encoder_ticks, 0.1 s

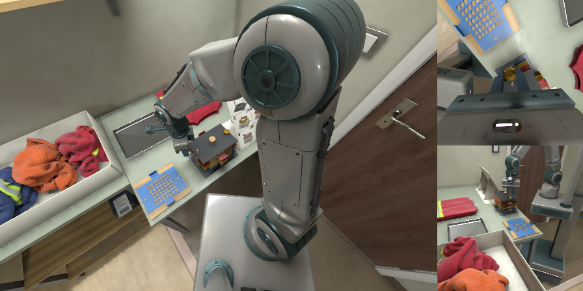R joints -40 16 14 122 -6 43 -50, 308 319 156, 0 0 -100, 95 30 0, 25. Torso joints 505. Base. Head 6 57. Camera -7 157 703, 54 5 -84, 10 -100 0
1587,2230,2202,3432,1981,2537,1481,25,505,0,0,2048,2113,2700

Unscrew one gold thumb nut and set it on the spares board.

1564,2234,2183,3429,1988,2536,1594,0,505,0,0,2048,2112,2700
